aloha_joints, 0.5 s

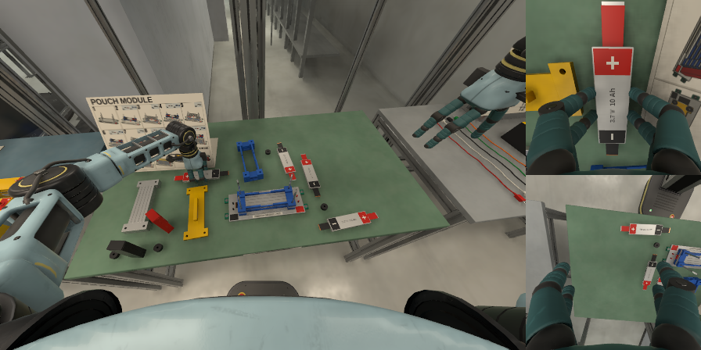R joints 90 73 -65 90 -90 115 92, 450 -440 340, 0 0 -100, -25 97 0, 112, tips 19 -66 131, 19 66 131, -19 66 131, -19 -66 131. L joints 66 38 -84 67 -104 75 37, 556 260 22, 0 0 -100, 99 13 0, 40, tips 19 27 130, 19 -30 131, -19 -30 131, -19 27 131. Torso joints 781. Base. Head 0 54. Camera 128 -1 621, 58 0 -82, 0 -100 0
[1.160, 0.660, -1.463, 1.166, -1.817, 1.309, 0.651, 0.36, 0.019, 0.027, 0.130, 0.019, -0.030, 0.131, -0.019, -0.030, 0.131, -0.019, 0.027, 0.131, 1.578, 1.277, -1.135, 1.568, -1.573, 2.010, 1.611, 1.00, 0.019, -0.066, 0.131, 0.019, 0.066, 0.131, -0.019, 0.066, 0.131, -0.019, -0.066, 0.131, 0.781, 0.000, 0.000, 0.000, 0.002, 0.950]

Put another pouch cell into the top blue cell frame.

[1.282, 0.715, -1.470, 1.429, -1.776, 1.451, 0.846, 0.23, 0.019, 0.014, 0.127, 0.019, -0.010, 0.126, -0.019, -0.009, 0.125, -0.019, 0.007, 0.125, 1.579, 1.276, -1.135, 1.567, -1.573, 2.012, 1.610, 1.00, 0.019, -0.066, 0.131, 0.019, 0.066, 0.131, -0.019, 0.066, 0.131, -0.019, -0.066, 0.131, 0.780, 0.000, 0.000, 0.000, 0.002, 0.950]
